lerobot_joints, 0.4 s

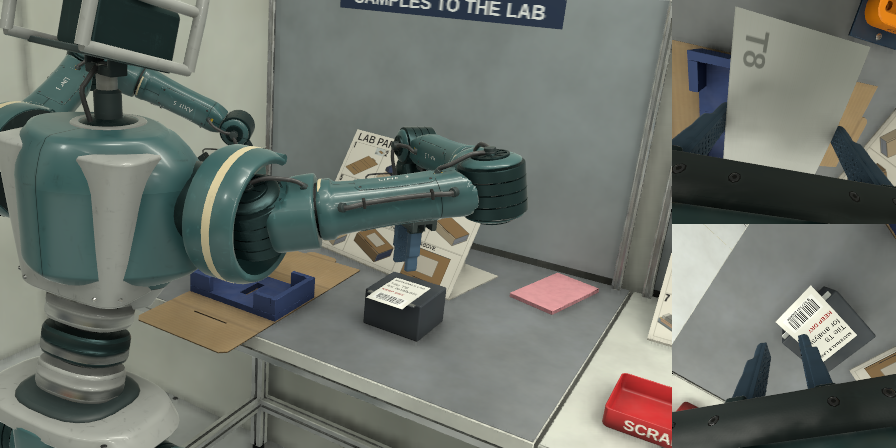R joints 115 63 -114 110 -80 85 -96, 421 -303 166, 0 0 -100, 64 77 0, 32. L joints 115 22 -123 96 -75 62 -29, 493 87 129, 13 -1 -99, 99 -8 13, 109. Torso joints 423. Base. Camera -711 -726 665, 84 42 -34, 46 -88 6
{"right_j1.pos": 115.0, "right_j2.pos": 63.5, "right_j3.pos": -113.8, "right_j4.pos": 110.4, "right_j5.pos": -79.8, "right_j6.pos": 85.1, "right_j7.pos": -96.1, "right_grip.pos": 30, "left_j1.pos": 114.5, "left_j2.pos": 21.7, "left_j3.pos": -122.9, "left_j4.pos": 96.0, "left_j5.pos": -75.2, "left_j6.pos": 62.4, "left_j7.pos": -28.7, "left_grip.pos": 99, "t1.pos": 422.7, "forward.pos": 0.0, "left.pos": 0.0, "turn_left.pos": 0.0}

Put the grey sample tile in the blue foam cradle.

{"right_j1.pos": 115.1, "right_j2.pos": 63.5, "right_j3.pos": -113.8, "right_j4.pos": 110.4, "right_j5.pos": -79.8, "right_j6.pos": 85.2, "right_j7.pos": -96.1, "right_grip.pos": 30, "left_j1.pos": 115.0, "left_j2.pos": 16.0, "left_j3.pos": -122.1, "left_j4.pos": 103.1, "left_j5.pos": -77.6, "left_j6.pos": 59.9, "left_j7.pos": -15.9, "left_grip.pos": 64, "t1.pos": 422.3, "forward.pos": -0.2, "left.pos": -0.1, "turn_left.pos": 0.0}
